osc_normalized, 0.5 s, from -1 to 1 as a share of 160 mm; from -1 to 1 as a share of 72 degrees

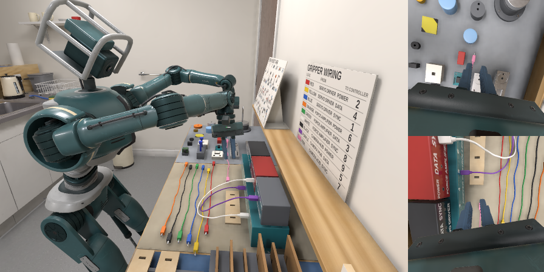R 513 18 126, 11 -29 -95, -97 -23 -5, 18. L 511 433 147, 2 33 -94, 100 -4 1, 18. Base. Camera 492 -765 506, -9 93 -36, 100 9 -1

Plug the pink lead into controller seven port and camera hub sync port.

[-0.002, 0.148, -0.405, -0.018, 0.036, -0.167, 0.68, -0.001, 0.071, -0.523, 0.003, 0.004, 0.020, 0.68, 0.000, 0.000, 0.000]
